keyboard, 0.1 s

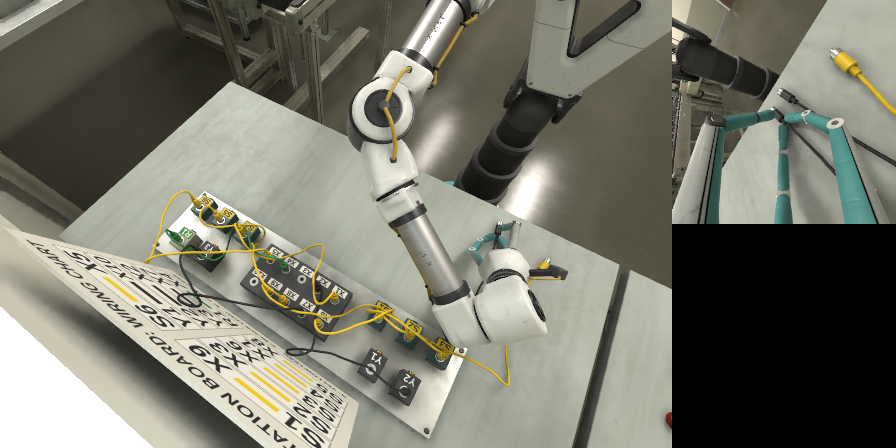R 351 674 309, 35 62 71, -27 79 -55, 14, tips 0 -22 200, 8 3 200, -9 4 201. Base. Camera 688, -2 89 46, 100 2 0

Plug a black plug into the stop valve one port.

> x14 index -1 0 -1 middle 1 1 -1
